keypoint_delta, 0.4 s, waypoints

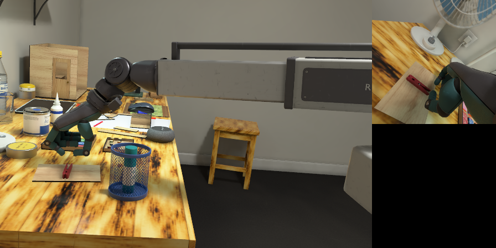R -242 305 833, -1 100 0, -98 -1 -18, 3, tips 18 32 103, 18 64 104, 6 36 85, -9 31 77, -18 32 69. Camera 1082, 2 23 97, 99 -11 0

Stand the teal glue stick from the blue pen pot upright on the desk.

R500484500505499501494499499t500497501i499504501m500500502r500500501l500500502
